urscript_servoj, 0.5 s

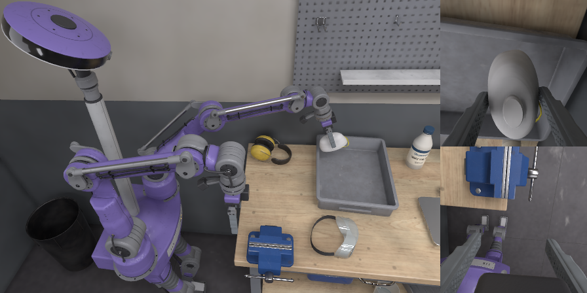R joints 0 -6 73 0 86 0, 380 -177 317, 0 0 -100, 0 -100 0, 80. L joints 15 47 82 3 67 -6, 721 360 159, 33 5 -94, -17 99 0, 61. Torso joints 332. Camera 485 -720 1109, -17 72 -68, 99 15 -9
servoj([0.0011, -0.1004, 1.2775, -0.0001, 1.4995, -0.0005]) # right
rq_move(0) # right
servoj([0.2595, 0.8237, 1.4259, 0.0557, 1.1646, -0.1023]) # left
rq_move(59) # left
set_torso([0.332])

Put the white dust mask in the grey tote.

servoj([0.0007, -0.0997, 1.2784, -0.0002, 1.5004, -0.0001]) # right
servoj([0.2597, 0.9925, 1.4271, 0.0517, 1.1434, -0.0946]) # left
rq_move(65) # left
